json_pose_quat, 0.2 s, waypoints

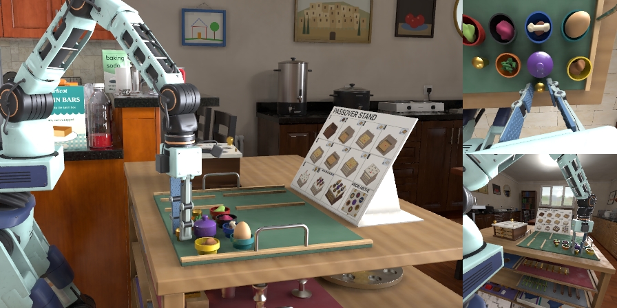R 401 -384 39, 0 0 -100, 26 -97 0, 35. Base. Camera 283 -1374 376, 22 96 -17, 97 -23 1
{"arm": {"position": [0.401, -0.384, 0.039], "rotation": [0.001, -0.991, -0.132, -0.001], "gripper": 0.035}, "base": [0.000, 0.000, 0.000]}

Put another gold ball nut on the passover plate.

{"arm": {"position": [0.401, -0.384, 0.038], "gripper": 0.000}}
